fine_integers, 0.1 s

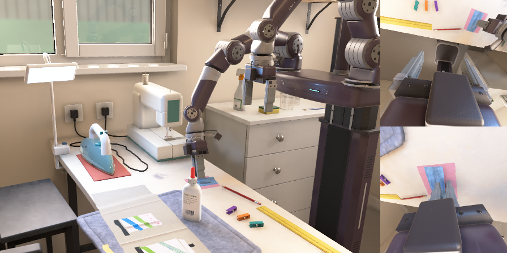R 533 -69 21, 3 35 -94, -5 -94 -35, 15. L 443 118 314, 0 0 -100, 0 -100 0, 94. Camera 1174 1020 551, -46 -85 -27, -88 47 3
53262,-6864,2145,-27874,783,-260,1472,44327,11825,31411,-31412,9,27,9400

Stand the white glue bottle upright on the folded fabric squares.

53145,-7804,3266,-28425,803,-201,2772,45451,11990,30527,-31303,-400,-622,9400
